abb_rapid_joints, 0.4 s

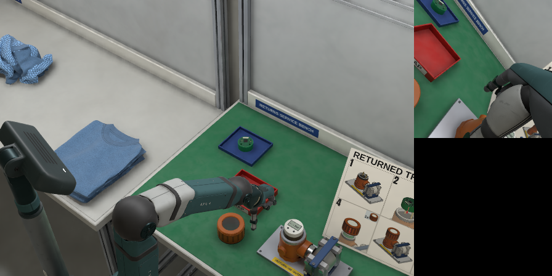R joints 5 -3 128 17 -12, 503 -33 154, 1 -13 -99, 100 8 0, 66, tips 15 -9 124, 15 101 125, 6 43 74. Torso joints 611. Base. Camera -387 -685 1570, 51 49 -71, 66 -75 -5
MoveAbsJ [5.2,-3.3,128.4,17.0,-12.4], vmax, fine, tool0;
g_MoveTo 65.7;
Set_thumb [15.1,-8.7,124.1];
Set_index [14.9,100.7,125.3];
Set_middle [6.1,43.2,73.9];
Set_torso [611.4];
Set_base [0.0,0.0,0.0];

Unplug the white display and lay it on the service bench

MoveAbsJ [13.1,-0.3,122.6,20.5,-3.3], vmax, fine, tool0;
Set_thumb [15.2,-9.5,123.8];
Set_index [14.9,101.9,125.0];
Set_middle [6.1,43.2,74.0];
